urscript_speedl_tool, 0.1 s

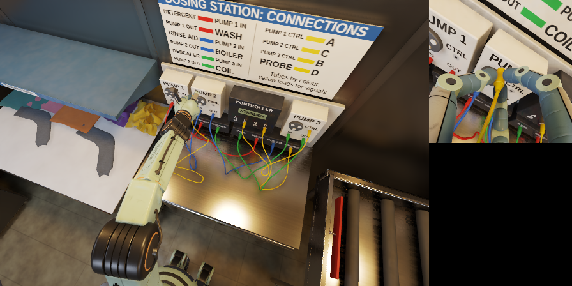R -103 645 571, 14 38 92, 98 5 -17, 9, tips 0 -13 145, 11 6 145, -10 6 145. Base. Camera 1909, -2 88 48, 100 2 0

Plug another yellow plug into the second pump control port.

speedl(in_tool([-0.137, 0.096, 0.085, -0.40, 0.11, -0.01]), a=5)
rq_move(255)
set_thumb([0.000, 0.000, 0.000])
set_index([0.000, 0.000, 0.000])
set_middle([0.000, 0.000, 0.000])
set_base([0.000, 0.000, 0.00])
